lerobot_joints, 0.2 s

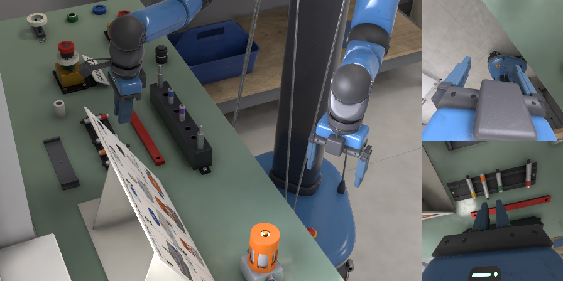R joints -4 21 86 -6 -105 -140, 568 -203 957, 4 -10 -99, -61 -79 6, 18. L joints 11 17 97 0 -114 -11, 520 299 981, 0 0 -100, 0 -100 0, 94. Torso joints 782. Base. Camera 1588 572 1980, -67 -35 -65, -49 87 2
{"right_j1.pos": -4.2, "right_j2.pos": 21.2, "right_j3.pos": 86.1, "right_j4.pos": -6.2, "right_j5.pos": -105.5, "right_j6.pos": -139.9, "right_grip.pos": 20, "left_j1.pos": 10.7, "left_j2.pos": 17.1, "left_j3.pos": 96.9, "left_j4.pos": 0.0, "left_j5.pos": -113.9, "left_j6.pos": -10.7, "left_grip.pos": 100, "t1.pos": 781.5, "forward.pos": 0.0, "left.pos": 0.0, "turn_left.pos": 0.0}

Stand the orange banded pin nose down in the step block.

{"right_j1.pos": 0.6, "right_j2.pos": 30.3, "right_j3.pos": 68.6, "right_j4.pos": 2.7, "right_j5.pos": -104.5, "right_j6.pos": -142.6, "right_grip.pos": 20, "left_j1.pos": 10.8, "left_j2.pos": 17.1, "left_j3.pos": 96.9, "left_j4.pos": 0.0, "left_j5.pos": -114.0, "left_j6.pos": -10.8, "left_grip.pos": 100, "t1.pos": 781.5, "forward.pos": -0.1, "left.pos": 0.1, "turn_left.pos": 0.0}
